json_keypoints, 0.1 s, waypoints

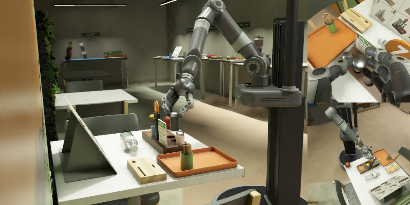R 494 331 895, 30 61 -73, 90 -44 1, 33, tips 0 -27 176, 30 23 177, 0 29 178, -30 22 177. Base. Camera 482 1779 1214, 7 -98 -18, -100 -7 -3
{"arm": {"points": [458.2, 258.3, 983.0, 470.6, 343.0, 894.8, 518.1, 319.9, 895.2], "thumb": [0.0, -27.5, 175.9], "index": [30.3, 22.8, 177.1], "middle": [0.0, 28.6, 178.5], "ring": [-30.3, 21.8, 177.2]}, "base": [0.0, 0.0, 0.000]}

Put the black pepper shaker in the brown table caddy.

{"arm": {"points": [462.9, 252.6, 946.8, 476.9, 335.1, 858.7, 512.2, 320.3, 858.8], "thumb": [0.0, -23.5, 174.8], "index": [30.3, 22.9, 177.6], "middle": [0.0, 21.9, 176.6], "ring": [-30.3, 21.5, 177.2]}, "base": [-0.8, 0.0, 0.000]}
